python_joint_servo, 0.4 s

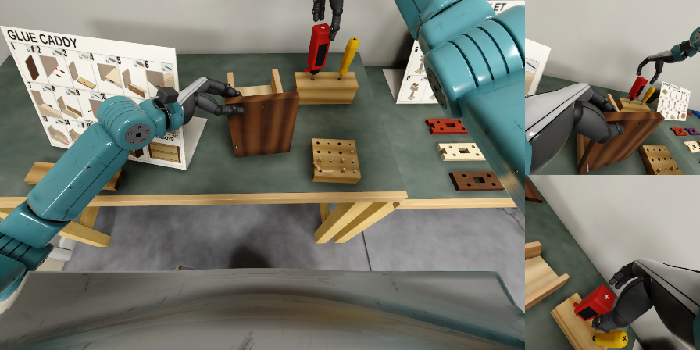R joints 85 6 -39 33 42 -66 -2, 726 -156 1036, 0 0 -100, 96 29 0, 69, tips 15 4 124, 21 86 125, 4 88 125. L joints 27 35 -34 117 43 -43 75, 494 52 993, 7 -89 -45, -100 -9 4, 11, tips 16 -34 124, 21 -60 125, 4 -61 124. Torso joints 328. Base. Head 0 62. Camera 124 0 1365, 47 0 -88, 0 -100 0
right.servo_j([1.475, 0.104, -0.681, 0.568, 0.732, -1.157, -0.032])
right.gripper.move(0.069)
right.move_thumb(0.015, 0.004, 0.124)
right.move_index(0.021, 0.086, 0.125)
right.move_middle(0.004, 0.088, 0.125)
left.servo_j([0.475, 0.604, -0.591, 2.038, 0.749, -0.748, 1.304])
left.gripper.move(0.011)
left.move_thumb(0.016, -0.034, 0.124)
left.move_index(0.021, -0.060, 0.125)
left.move_middle(0.004, -0.061, 0.124)
torso.move(0.328)
base.move(0.000, 0.000, 0.000)
head.move(0.000, 1.084)

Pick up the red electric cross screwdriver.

right.servo_j([1.424, 0.079, -0.678, 0.498, 0.720, -1.052, -0.064])
right.gripper.move(0.061)
right.move_thumb(0.015, 0.009, 0.124)
right.move_index(0.021, 0.082, 0.125)
right.move_middle(0.004, 0.085, 0.125)
left.servo_j([0.475, 0.604, -0.595, 2.027, 0.752, -0.743, 1.296])
left.gripper.move(0.000)
left.move_thumb(0.020, -0.076, 0.100)
left.move_index(0.019, -0.028, 0.108)
left.move_middle(0.005, -0.046, 0.117)
